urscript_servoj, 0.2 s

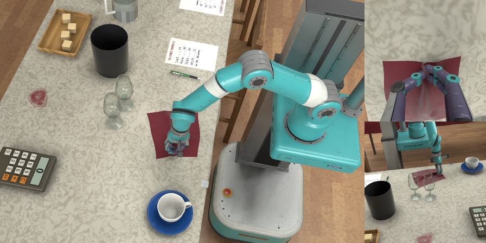R joints 74 52 92 -6 38 -13, 189 -426 16, 5 -3 -100, 26 -96 5, 0, tips 0 -3 119, 10 6 121, -10 6 121. Torso joints 530. Camera 873 -388 1249, -55 -2 -84, -17 98 8
servoj([1.2959, 0.9136, 1.6071, -0.1051, 0.6678, -0.2189])
rq_move(255)
set_thumb([0.000, -0.003, 0.119])
set_index([0.010, 0.006, 0.121])
set_middle([-0.010, 0.006, 0.121])
set_torso([0.530])

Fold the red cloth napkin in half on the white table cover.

servoj([1.3927, 0.8437, 1.6887, 0.2781, 0.6511, -0.5536])
set_thumb([0.000, 0.007, 0.114])
set_index([0.010, -0.003, 0.118])
set_middle([-0.010, -0.004, 0.117])
